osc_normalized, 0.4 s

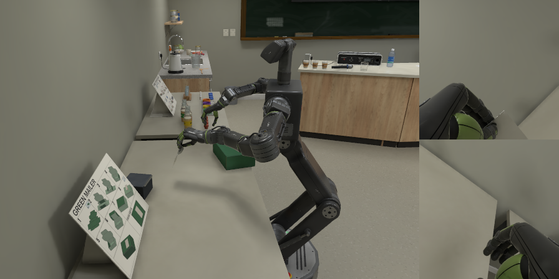R 450 -251 941, 12 2 -99, 98 14 13, 35, tips 15 22 124, 21 71 125, 4 72 125, -12 73 122, -27 74 110. L 461 274 1017, 66 -8 -75, -74 10 -67, 0, tips 15 -43 123, 18 -53 125, 3 -50 125, -12 -44 120, -27 -49 109. Base. Camera 22 1600 1610, 21 -90 -38, -98 -22 -1

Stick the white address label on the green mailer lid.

[0.000, 0.000, 0.000, 0.000, 0.000, 0.000, 0.27, 0.000, 0.000, 0.000, 0.000, 0.000, 0.000, 0.000, 0.000, 0.000, 0.000, 0.000, 0.000, 0.000, 0.000, 0.000, -0.093, -0.109, 0.010, 0.023, 0.102, -0.012, 1.00, -0.003, 0.007, 0.007, 0.000, 0.008, -0.001, 0.000, 0.000, 0.000, 0.000, 0.000, 0.000, 0.000, 0.000, 0.000, 0.000, 0.000, 0.000]
